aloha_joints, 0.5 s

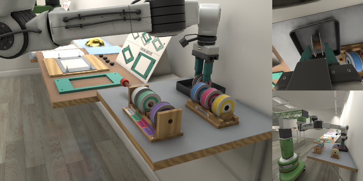R joints 27 97 -96 82 99 -85 51, 948 70 70, 0 0 -100, 5 -100 0, 40. Torso joints 355. Camera 381 -721 383, 33 87 -37, 94 -35 1
[0.476, 1.702, -1.684, 1.435, 1.720, -1.480, 0.897, 0.42, 0.355]

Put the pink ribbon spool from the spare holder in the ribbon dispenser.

[0.556, 1.788, -1.620, 1.490, 1.796, -1.542, 0.877, 0.42, 0.355]
